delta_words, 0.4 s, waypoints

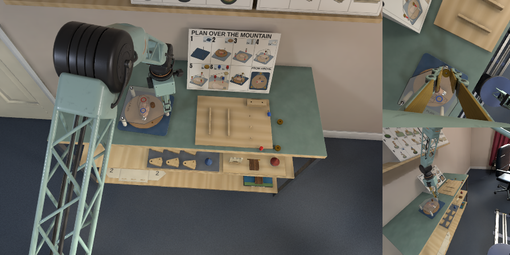R -101 1104 683, 1 100 0, 23 0 -97, 25. Base. Camera 2021, 1 89 46, 100 -1 0

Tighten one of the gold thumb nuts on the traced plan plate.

R left 2 cw 38 close 6 B500501500
